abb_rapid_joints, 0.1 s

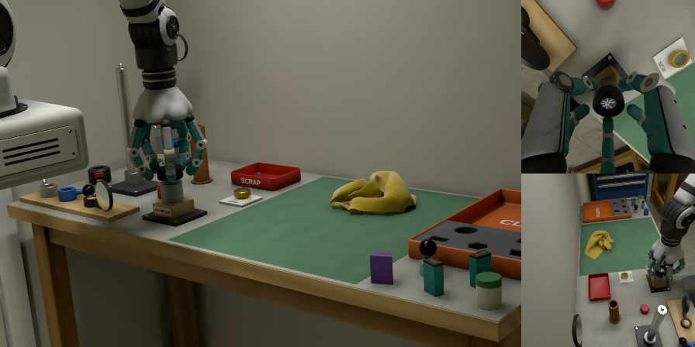R joints -26 34 115 0 32 110, 487 209 93, 0 0 -100, 10 -100 0, 60, tips 0 -38 147, 36 -11 147, 22 31 146, -22 30 147, -36 -12 146. Torso joints 780. Base. Camera -351 -1066 469, 61 75 -25, 76 -65 -8
MoveAbsJ [-25.9,33.6,114.7,0.4,31.6,110.0], vmax, fine, tool0;
g_MoveTo 59.7;
Set_thumb [0.0,-38.1,146.7];
Set_index [35.8,-11.4,146.6];
Set_middle [22.3,30.8,146.3];
Set_ring [-22.1,30.1,147.0];
Set_little [-36.2,-12.0,146.3];
Set_torso [780.0];
Set_base [0.0,0.0,0.0];

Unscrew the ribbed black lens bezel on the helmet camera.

MoveAbsJ [-25.9,33.6,114.7,0.4,31.6,137.0], vmax, fine, tool0;
g_MoveTo 60.1;
Set_thumb [0.0,-37.9,146.7];
Set_index [36.1,-11.5,146.7];
Set_middle [22.5,30.9,146.2];
Set_ring [-22.2,30.2,147.0];
Set_little [-36.3,-12.1,146.2];
